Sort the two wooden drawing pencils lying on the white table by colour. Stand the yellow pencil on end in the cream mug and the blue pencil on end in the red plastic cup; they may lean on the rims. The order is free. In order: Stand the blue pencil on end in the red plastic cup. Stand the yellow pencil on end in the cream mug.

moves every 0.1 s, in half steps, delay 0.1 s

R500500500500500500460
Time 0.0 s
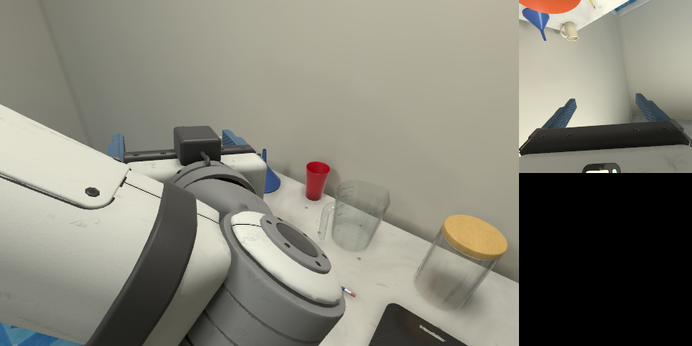C534 R478535328459511590409488460110e421482270

R508510502496498497460
R522528505491494494460
R541552509482488488460
R559574512477484483460
R570588517472482478460
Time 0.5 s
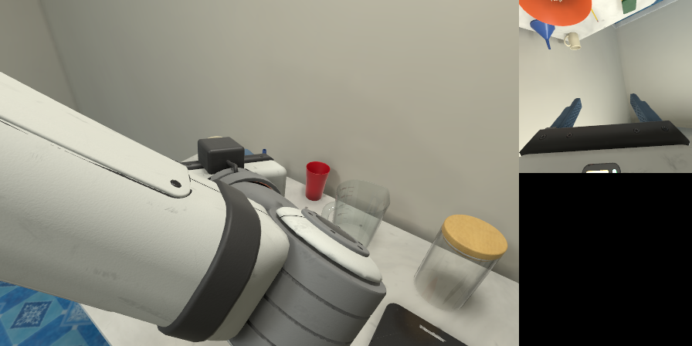C534 R484542329454521587411489456086e427484271

R574594516472480478460
R574594516472480478462
R576594516474482478500
R576594518474482478500
R576594518476484479500
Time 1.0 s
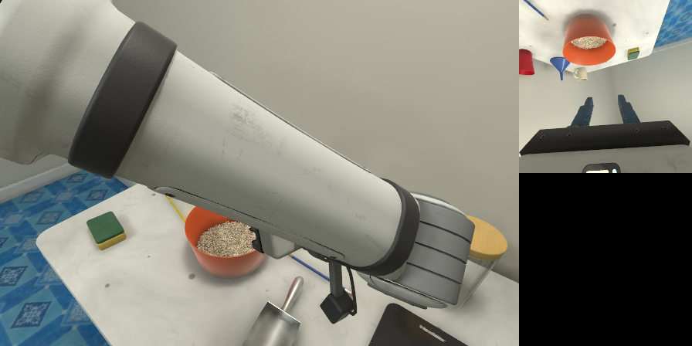C534 R503566333447549570418494443041e450493277

R578594518478484479500
R578594518480484479500
R577594520482486480500
R575594522483486482500
R573592522485486483500
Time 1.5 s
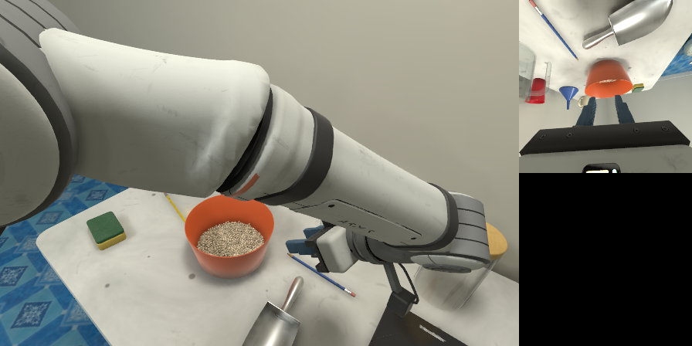C534 R522590338449569551427496432034e469507286

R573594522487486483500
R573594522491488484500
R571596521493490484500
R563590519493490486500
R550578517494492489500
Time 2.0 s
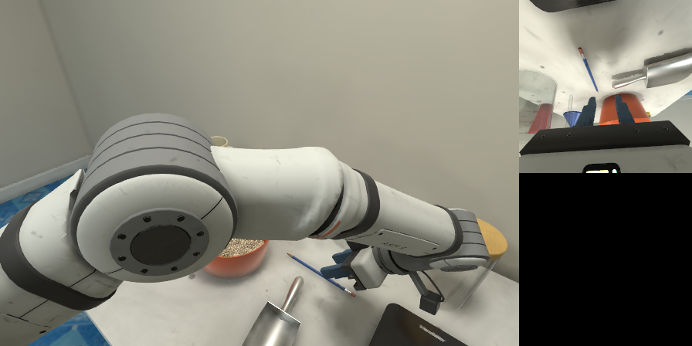C534 R542617344454580537436499423034e487532295

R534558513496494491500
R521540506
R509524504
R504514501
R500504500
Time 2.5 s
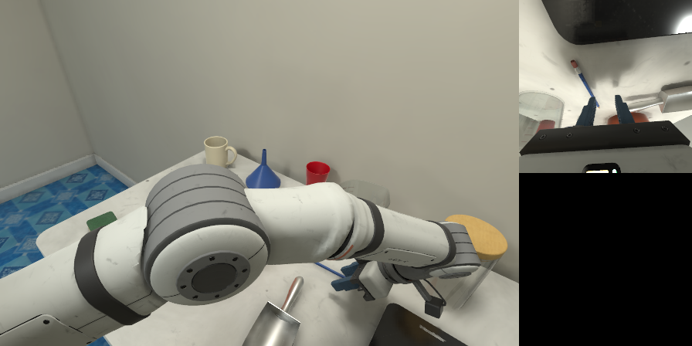C534 R547627346456583535438500422034e491541298

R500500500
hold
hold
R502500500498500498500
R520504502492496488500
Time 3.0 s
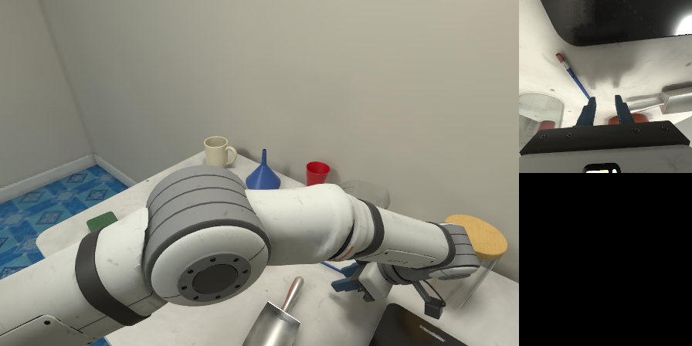C534 R547627346456583535438500422034e491542298

R540506506486492479500
R553508511483488474500
R555508512481488474500
R555508512479490473500
R551510511481490474500
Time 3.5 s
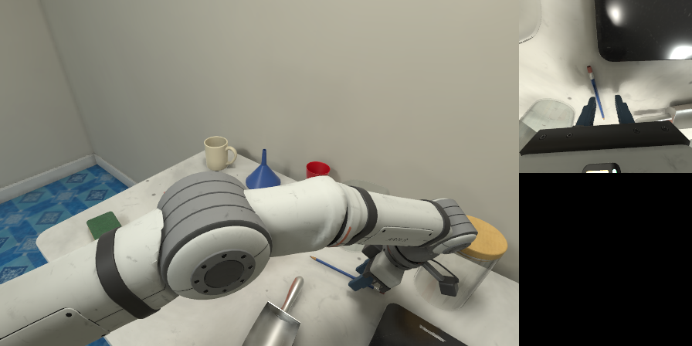C534 R558629348470593520444500417034e491546302

R533514507
R512520501495498493500
R502520500
R500514502
R500510500
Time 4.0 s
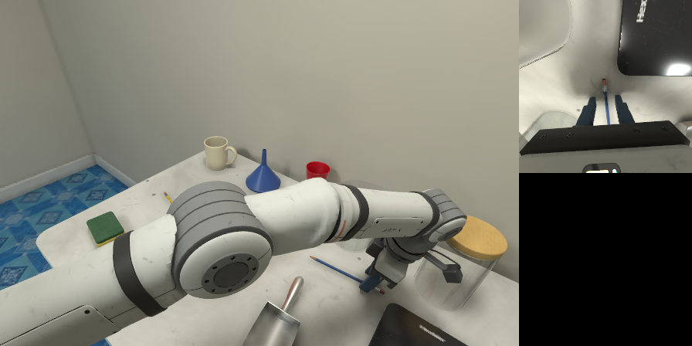C534 R563633349479597513447500415034e492552306

R500506498
hold
hold
hold
R498486500
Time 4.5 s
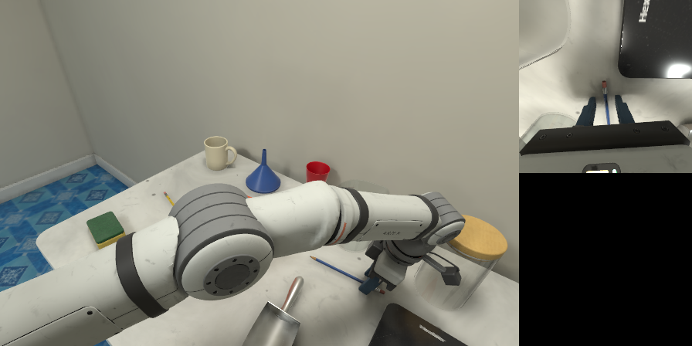C534 R563634349479597513447500415034e492553306

R498474500
R500468500
R500476500
R500486500
R500492500
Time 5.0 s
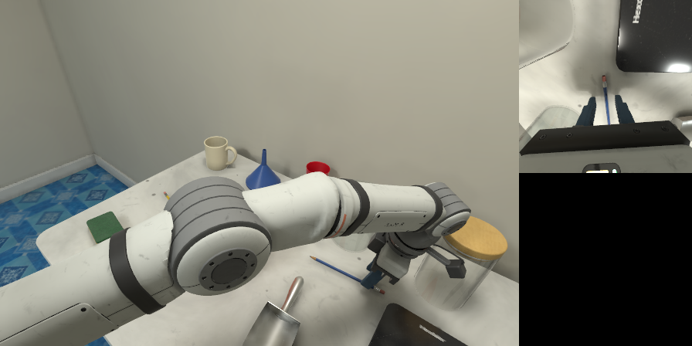C534 R563628349479597513447500415034e491550306

hold
hold
hold
R498510502
R497522504
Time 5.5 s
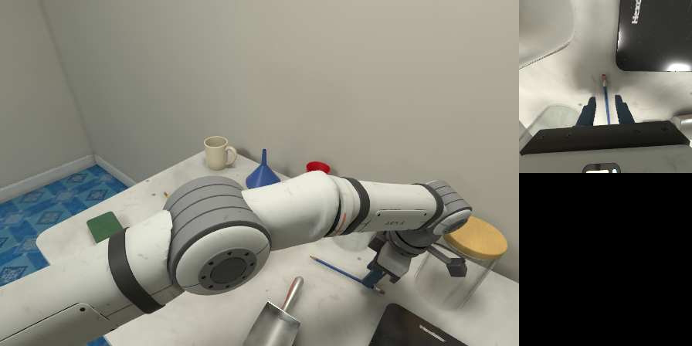C534 R563628349479597513447500415034e491550306

R497526504
R500524502
R498516500
R500512500
hold
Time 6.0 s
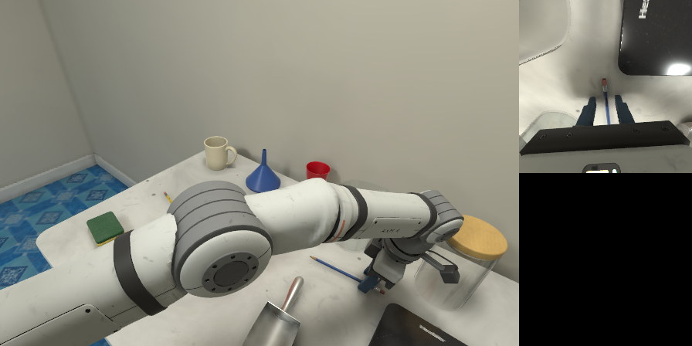C534 R563633349479597513447500415034e492552306

hold
hold
hold
hold
R500486500
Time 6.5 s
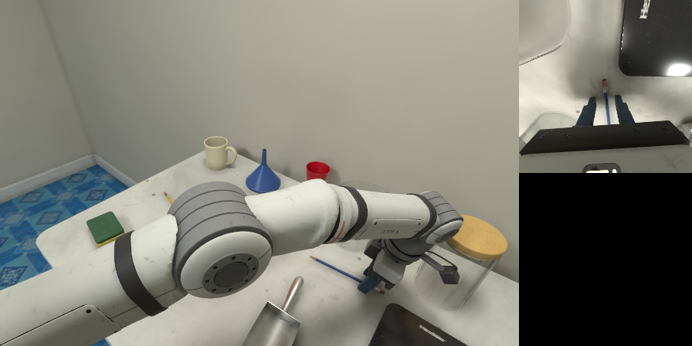C534 R563634349479597513447500415034e492552306

R500474500
R500470500
R498476500
R498484500
R500490500
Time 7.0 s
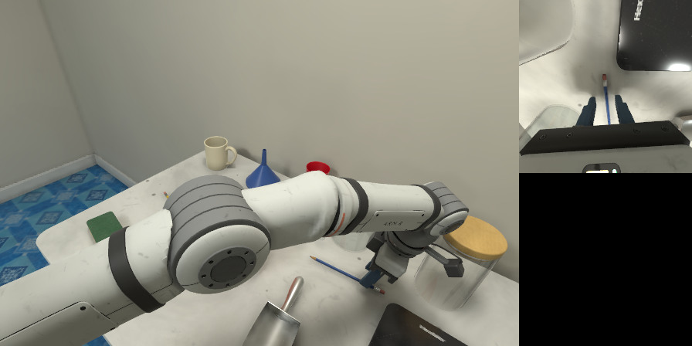C534 R563628349479597513447500415034e491550306

hold
hold
hold
R500512500
R500522502
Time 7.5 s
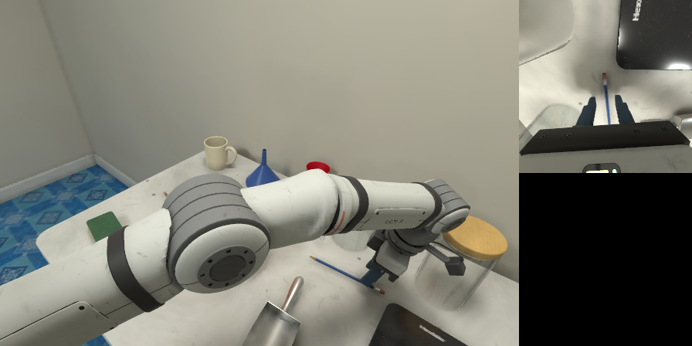C534 R563628349479597513447500415034e491550306

R500528502
R500522500
R500516500
R500510500
hold
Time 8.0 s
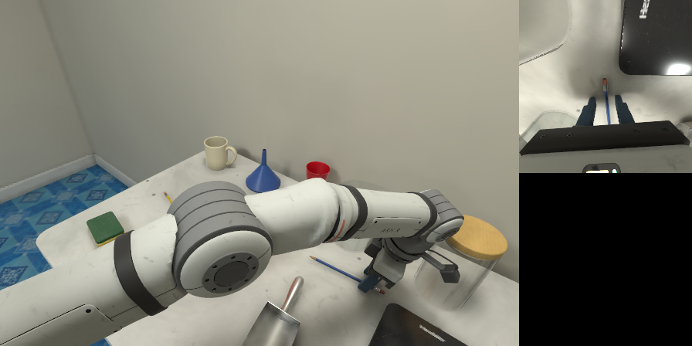C534 R563633350479597513447500415034e492552306

R500502500
hold
hold
R500486500
R500474500
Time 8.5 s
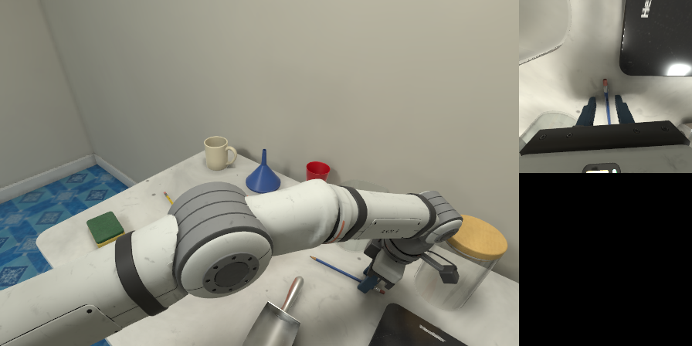C534 R563634350479597513447500415034e492553307

R500468498
R500476498
R500484500
hold
hold
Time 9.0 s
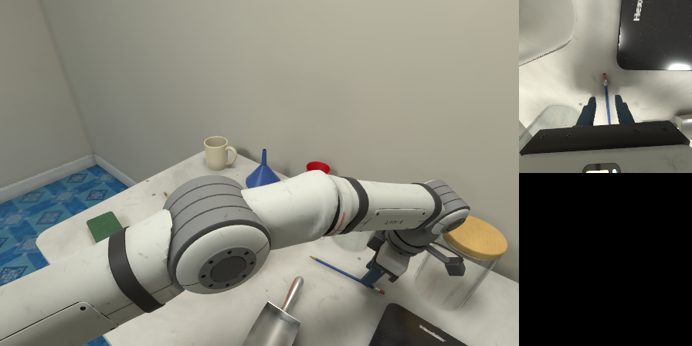C534 R563628350479597513447500415034e491550306

hold
R500512498
R500526498
R502532498
R502528498
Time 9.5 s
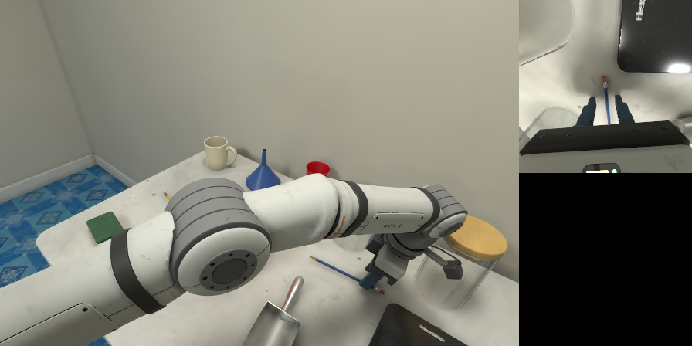C534 R563631349479597513447500415034e492551306

R500518498
R500512500
hold
hold
R500504500500500500466
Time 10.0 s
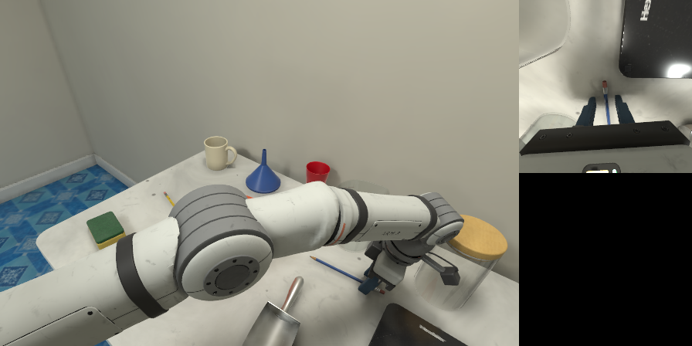C534 R563634349479597513447500415035e492553306

hold
hold
hold
hold
hold
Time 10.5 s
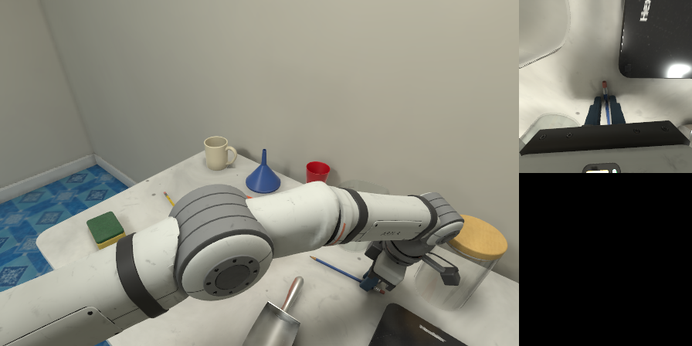C534 R563634349479597513447500415007e492553306

hold
hold
R500502502
R498490502
R496474499502498498500
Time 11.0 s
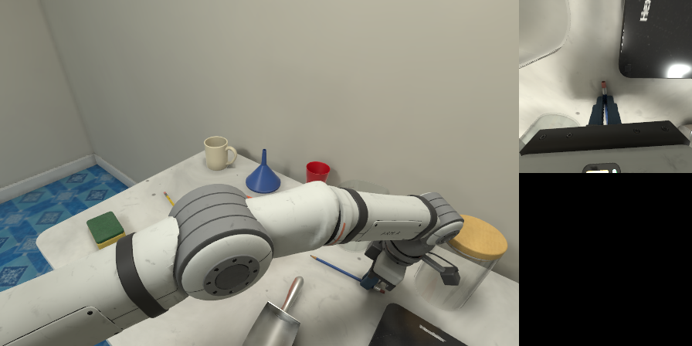C534 R563634349479597513447500415006e492553306

R491448496507494497500
R485430493511492496500
R485434495511490494500
R486450497509492496500
R492474498
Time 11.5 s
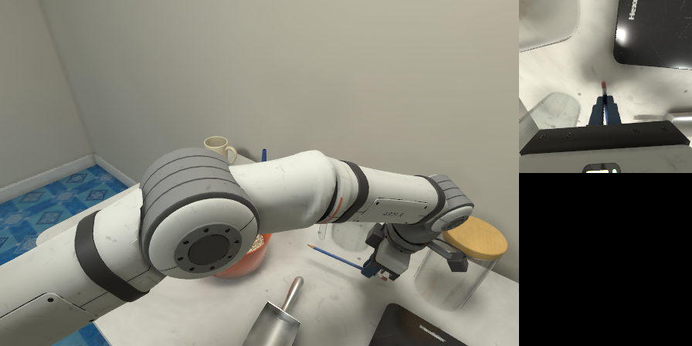C534 R560621348482597518453508412006e488540304

hold
hold
hold
R493474503505496495500
R489446506510490490500
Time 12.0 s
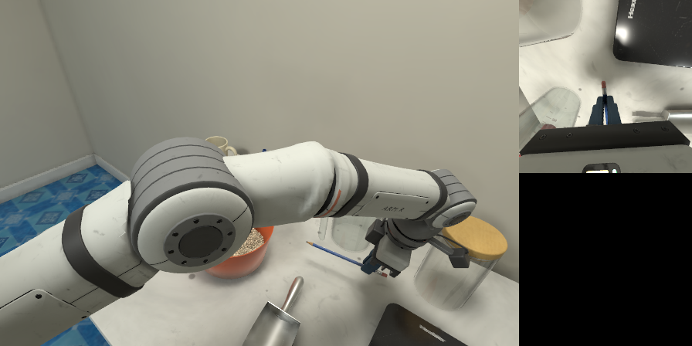C534 R560619348482596519453509412006e487537303

R483414515515486485500
R482402529518484481500
R484398546517482477500
R488402559516482473500
R493416570511482470500
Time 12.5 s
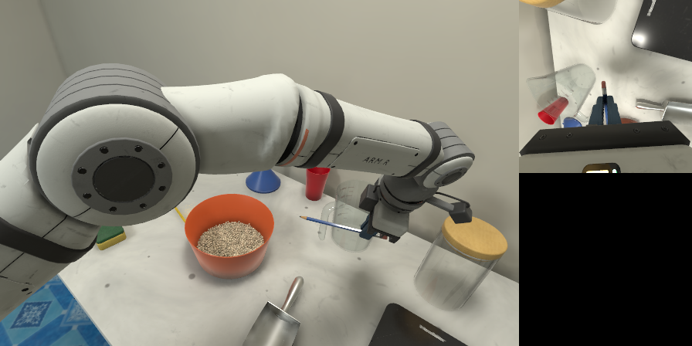C534 R556597355494595531469527409006e477521300

R496426577507482467500
R499438584502486464500
R503450584500488463500
R505460585498490463500
R505468585496492462500
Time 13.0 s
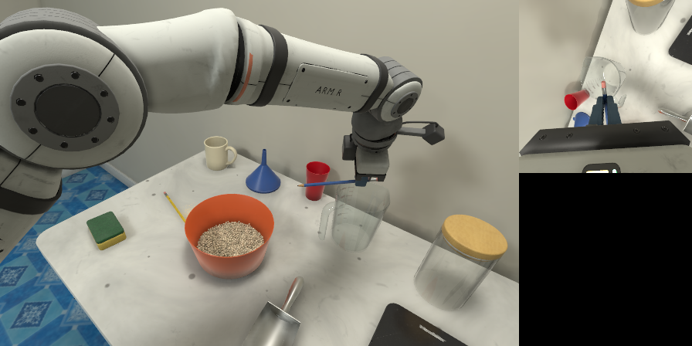C534 R555581375518592534491536407006e467513306

R505472585494494460500
R505474585492494461500
R505478583490496461500
R505482583489496463500
R503484582487498463500
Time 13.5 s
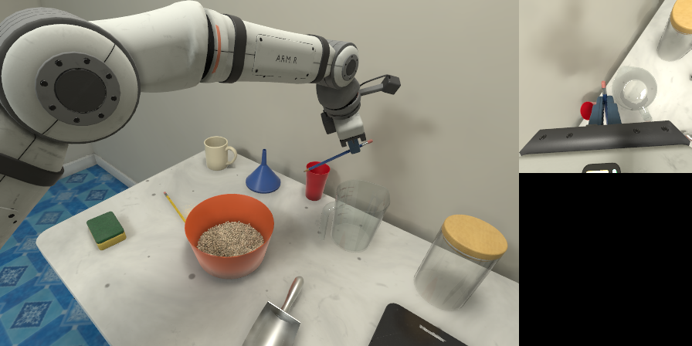C534 R557574397546584530507530405006e460514317

R502486578487498463500
R499488573485500462500
R498490567485502464500
R497494561483506464500
R497496554483506464500
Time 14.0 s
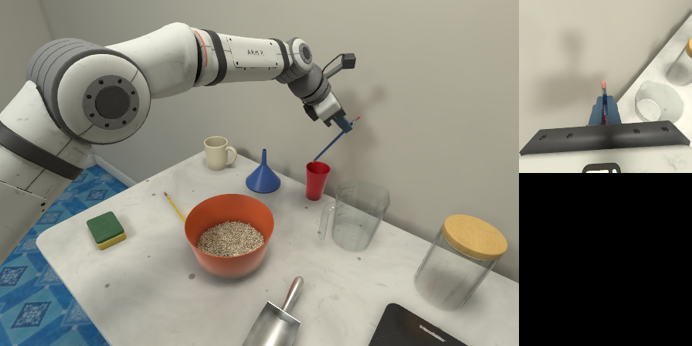C534 R557571415570569521515514402006e456522330

R493496543486504468500
R491498533489504473500
R494502519492502482500
R496506511494502489500
R499504504
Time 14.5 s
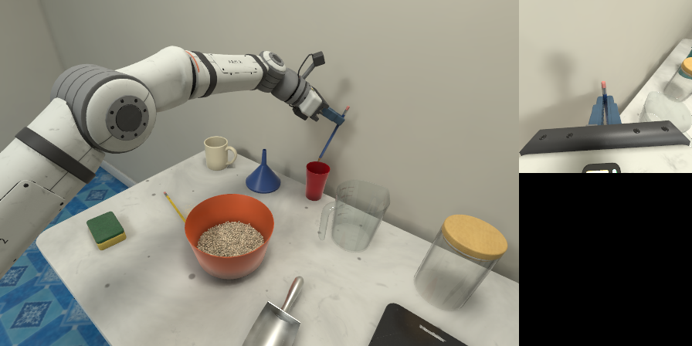C534 R555571425584553512513501401006e453531340

hold
hold
hold
hold
hold
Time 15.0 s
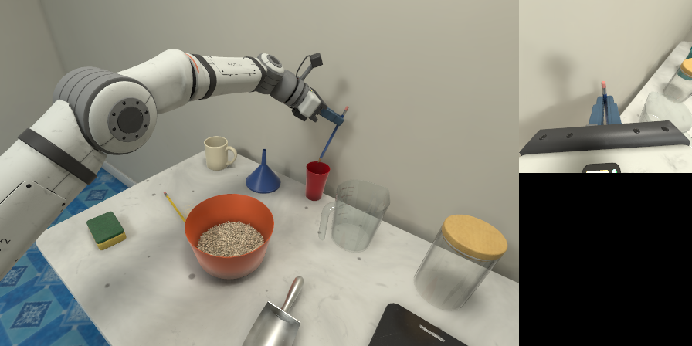C534 R555572425585552511513500401006e453532341

R501522504
R500548508500500502500
R500578508499500504500
R499588506499500504500
R498594502499498504500
